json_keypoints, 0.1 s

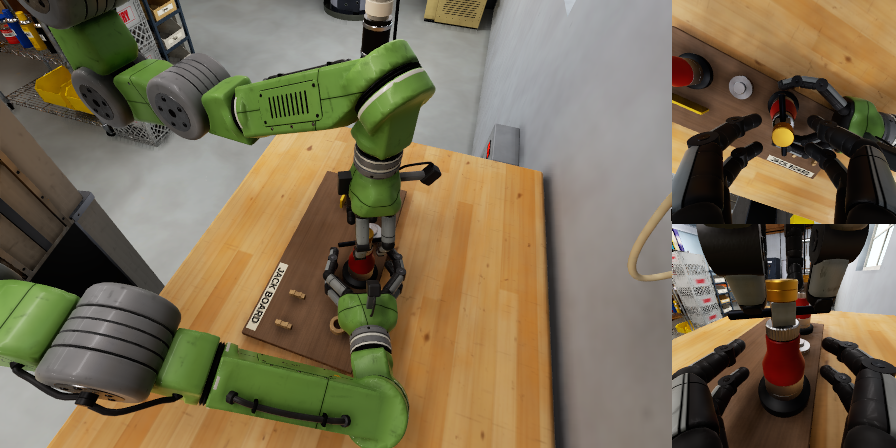R 509 40 64, -12 98 -18, 99 12 1, 85, tips 19 -50 146, 18 50 146, -18 51 147, -18 -51 147. L 509 41 147, 0 0 -100, 22 -97 0, 50, tips 19 33 147, 18 -33 146, -18 -33 146, -18 33 147. Base. Camera 488 -290 589, -5 61 -79, 99 11 2
{"right": {"points": [523.7, -77.0, 85.1, 457.3, 33.8, 63.5, 561.1, 46.7, 64.0], "thumb": [18.8, -50.4, 146.1], "index": [18.4, 50.2, 146.2], "middle": [-18.4, 51.2, 146.9], "ring": [-18.4, -50.8, 146.6]}, "left": {"points": [509.0, 40.8, 266.5, 516.5, 6.8, 146.5, 500.8, 75.0, 146.6], "thumb": [18.6, 33.0, 146.8], "index": [18.4, -32.9, 146.5], "middle": [-18.4, -33.0, 146.3], "ring": [-18.4, 33.5, 146.8]}, "base": [0.0, 0.0, 0.000]}

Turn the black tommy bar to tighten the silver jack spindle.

{"right": {"points": [528.0, -91.9, 87.6, 461.4, 18.9, 65.9, 565.7, 31.8, 66.5], "thumb": [18.7, -50.6, 146.1], "index": [18.4, 50.5, 146.2], "middle": [-18.4, 50.8, 146.9], "ring": [-18.4, -50.4, 146.6]}, "left": {"points": [513.9, 41.9, 285.3, 523.5, -0.5, 165.3, 503.9, 84.4, 165.3], "thumb": [18.6, 43.7, 146.8], "index": [18.4, -44.1, 146.5], "middle": [-18.4, -44.2, 146.3], "ring": [-18.4, 44.0, 146.8]}, "base": [0.0, -0.1, 0.000]}
